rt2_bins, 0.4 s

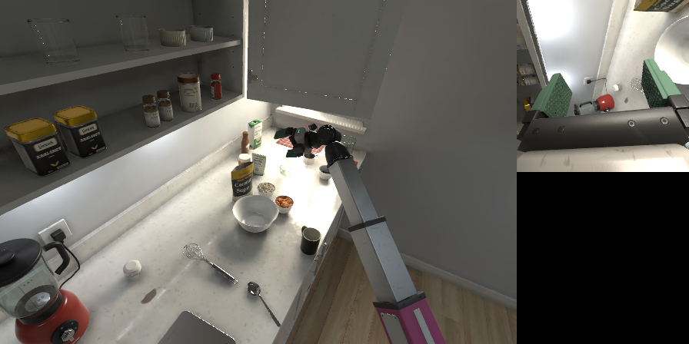R 718 -471 451, 90 3 -44, -40 -37 -84, 94. Camera 364 374 941, 40 -72 -57, -86 -51 4

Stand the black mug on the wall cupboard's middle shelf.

0 90 134 93 183 127 106 0
